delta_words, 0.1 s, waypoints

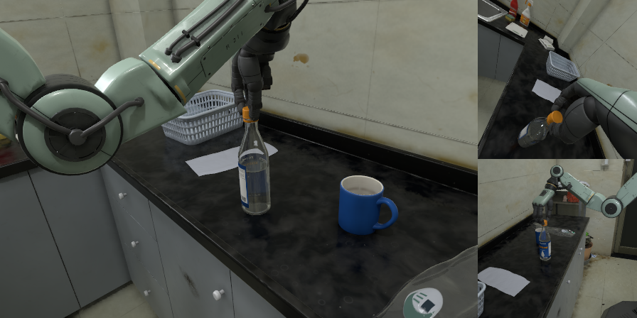R 11 199 635, 0 100 0, -25 0 97, 21, tips 19 38 148, 31 79 149, 7 79 149, -14 51 67. Camera 437, -3 44 90, 100 6 0

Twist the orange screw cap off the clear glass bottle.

R left 1 up 16 tipaway 0 close 15t503526491i498485495m501488496r500500500
